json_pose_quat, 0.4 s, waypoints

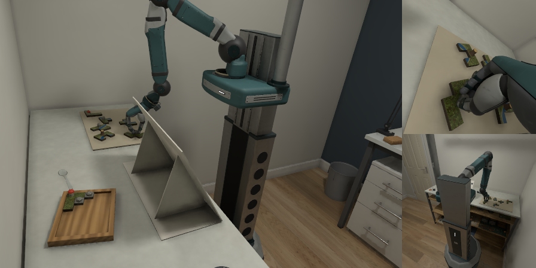R 415 -168 33, -1 0 -100, 89 -46 -1, 9, tips 15 31 125, 21 54 126, 4 55 125. Base. Camera 758 982 584, -47 -78 -42, -87 48 10
{"arm": {"position": [0.415, -0.168, 0.033], "rotation": [0.002, -0.854, -0.519, 0.002], "gripper": 0.009, "thumb": [0.015, 0.031, 0.125], "index": [0.021, 0.054, 0.126], "middle": [0.004, 0.055, 0.125]}, "base": [0.000, 0.000, 0.000]}

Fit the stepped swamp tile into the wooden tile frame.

{"arm": {"position": [0.415, -0.168, 0.038], "gripper": 0.000, "thumb": [0.016, 0.040, 0.123], "index": [0.021, 0.050, 0.125]}}
